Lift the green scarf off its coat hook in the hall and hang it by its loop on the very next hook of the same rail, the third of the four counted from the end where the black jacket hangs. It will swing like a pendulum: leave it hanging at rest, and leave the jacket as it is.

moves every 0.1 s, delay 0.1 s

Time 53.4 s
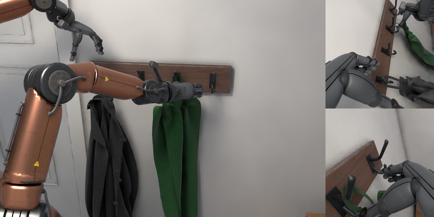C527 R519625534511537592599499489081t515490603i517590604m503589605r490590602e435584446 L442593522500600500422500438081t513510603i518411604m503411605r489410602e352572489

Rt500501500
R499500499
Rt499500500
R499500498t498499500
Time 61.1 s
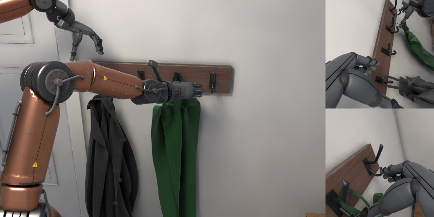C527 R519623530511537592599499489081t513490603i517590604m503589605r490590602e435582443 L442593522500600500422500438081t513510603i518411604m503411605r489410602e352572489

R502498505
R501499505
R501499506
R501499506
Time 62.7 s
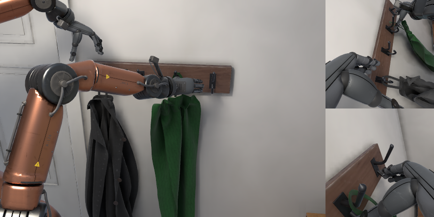C527 R520622536511537592599499489081t513488603i517590604m503589605r490590602e436584446 L442593522500600500422500438081t513510603i518411604m503411605r489410602e352572489

Rt501505502i500499500
R501500501501499500500r500495500
R500500501t500508502i500497501m500498500r500494500
R500501500501498500500t500502501i500497501m501500500r500497500
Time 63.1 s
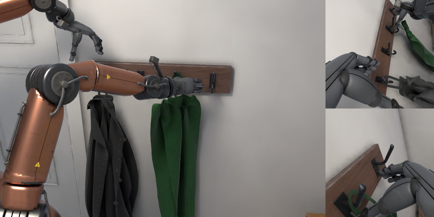C527 R520622536510536593600499490081t512489603i517588604m503589605r490586602e437584446 L442593522500600500422500438081t513510603i518411604m503411605r489410602e352572489

R500501500502497500500t500506502i500494502m500499500r500496500
R499501499502497501500t500503501i500498500m500496500r499500500
R498501500502496501500t500509502i500498501m500498500r500497500
R497501500503495500500t500515503i500495501m500497501r500498500
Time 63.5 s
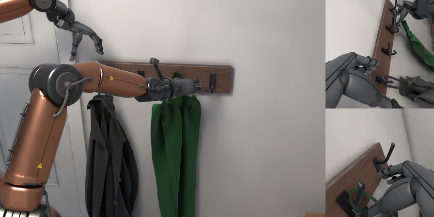C527 R519622536504533594600500495080t513493604i517584606m503586605r489584602e441583443 L442593522500600500422500438081t513510603i518411604m503411605r489410602e352572489

R496501501503494500500t500525502i500489502m500495501e511499493
R497501501503494501500t501526502i500487502m500494501e512500492
R499500501504494501500t501529499i500487501m500493500
R500500501504493501500t501523499i500492501m500496500
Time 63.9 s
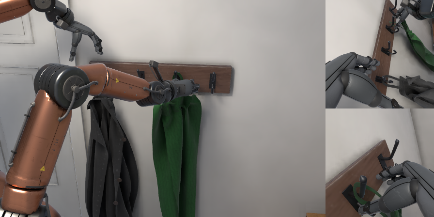C527 R515623537495528596600500505054t512509607i517571608m504580606r490582602e446583439 L441593522500600500422500438081t513510603i518411604m503411605r489410602e352572489

R501501502504493501500t502521498i500495500
R502501502504494500500t502521497i500495500m500498500
R501501503504494501500
R501501504503494501500t504524491i500488495m500488498r500491500
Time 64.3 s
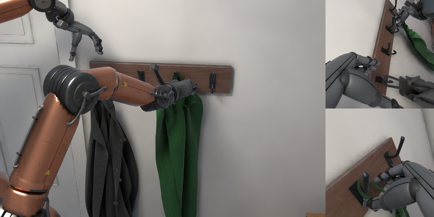C527 R514623538485523596599500515039t511519606i517564608m504577606r490583602e452583436 L442592522500600500421500438081t513510603i518411604m503411605r489410602e352572489

R502501504503495501500t504528489i500480493m500476497r499480500
R502501504503495501500t503517495i500487497m500484499r499485501
R500501504503495501500t501504500i500497501m500504501r499499501
R498501504502495502500t501495501i499509501m500514501r500510500
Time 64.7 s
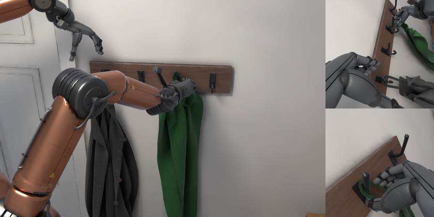C527 R514622538478518596598499522030t510519605i518559606m503564606r491575602e456585434 L442593522500600500421500438081t513510603i518411604m503411605r489410602e352572489

R497501505502495502500t502487500i499516499m500523500r499516499
R497501506502496501500t502494500i500509499m500511500r499509499
R498501505t501496500i500505499m500505499r499505500
R497500503t502495499i501500499m500497499r499495500
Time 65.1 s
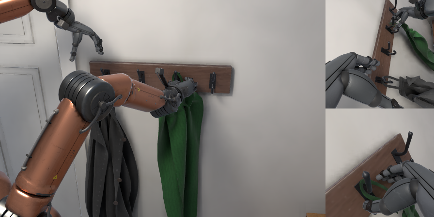C527 R513623540473516595596500527050t511514605i517571606m503582606r490588602e458586434 L442593522500600500422500438081t513510603i518411604m503411605r489410602e352572489

Ri501498499m500490499r499487501
R498499500500499500500m500489500
Rt501505499i500497500m500501500r500489500
R500500500t501517498i499491500m500501500r500492500
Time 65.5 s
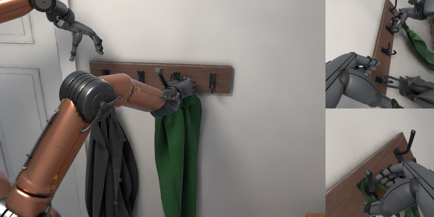C527 R513623540472516595596500528048t512511604i518569605m503573606r490575602e459586434 L442593522500600500422500438081t513510603i518411604m503411605r489410602e352572489

Rt500498500i500500501m500497499
Ri500502500m500494500r500498500
Rt500490501m500495500
Rt500495500
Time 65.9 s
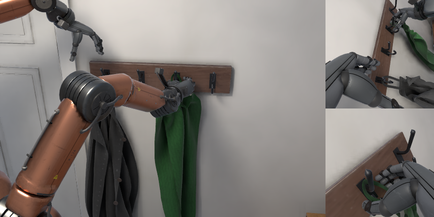C527 R513623540473516595596500528047t512511604i518569605m503571605r490570602e459586434 L442593522500600500422500438081t513510603i518411604m503411605r489410602e352572489

Rt500496500
hold
Rt501498500
hold
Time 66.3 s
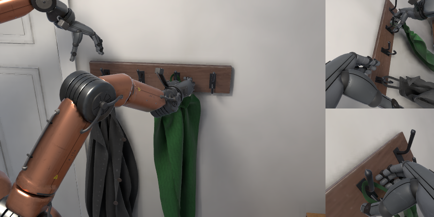C527 R513623540473516595596500528049t512508604i518570605m503570605r490570602e459586434 L442593522500600500422500438081t513510603i518411604m503411605r489410602e352572489

Rt501505500i500494500m500494500r500494500
Rt500512500i500488500m500488500r500488500
Rt500512500
Rt500503500i500499500m500502500r500497500
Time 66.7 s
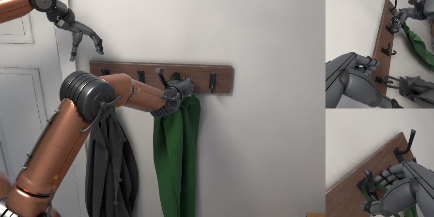C527 R513623540473516595596500528038t512513605i518565606m503563606r490561602e459586434 L442593522500600500422500438081t513510603i518411604m503411605r489410602e352572489

Rt501507499i500497499m500502499
Rt501512498i500494498m500500498
Rt501511498
Rt500511498i500492499m500495499r500496500
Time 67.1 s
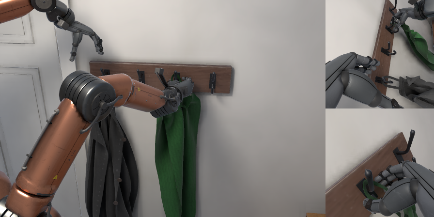C527 R513623540473516595596500528032t513519604i518563605m503563604r490562602e459586434 L442593522500600500422500438081t513510603i518411604m503411605r489410602e352572489

hold
Rt500508499i500491499m500496500r500495500
Rt500508499i500490499m500497500
Rt501508499i500489498
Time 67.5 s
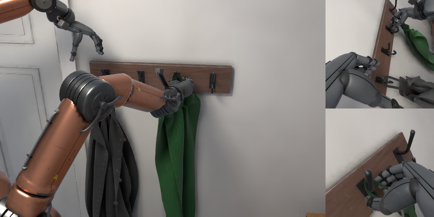C527 R513623540473516595596500528026t513522603i518563605m503559604r490558603e459586434 L442593522500600500422500438081t513510603i518411604m503411605r489410602e352572489

Rt501509498i500488498m500498500
Rm500498500r500498500
R499500501
Ri499487498r500497500
